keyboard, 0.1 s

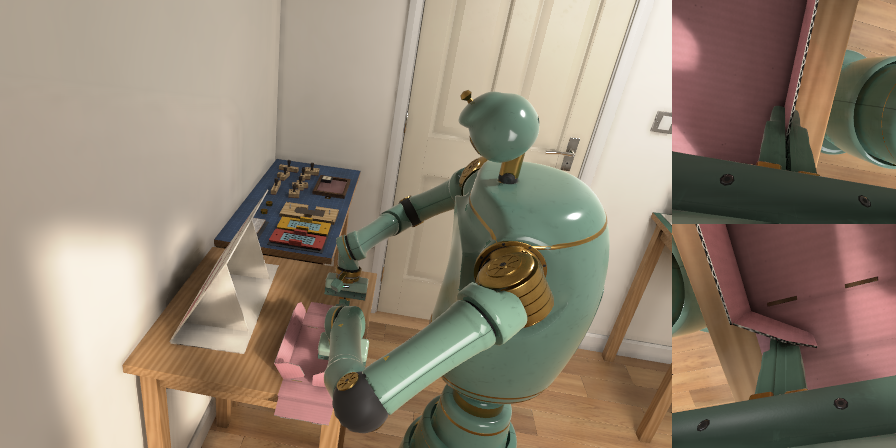R 97 889 1141, -2 98 -18, -99 1 16, 0. L 93 890 951, 6 93 37, 99 0 -15, 1. Base. Camera 910, 4 46 89, 100 -9 0

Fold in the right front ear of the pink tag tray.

R> a6 s10 L> x1
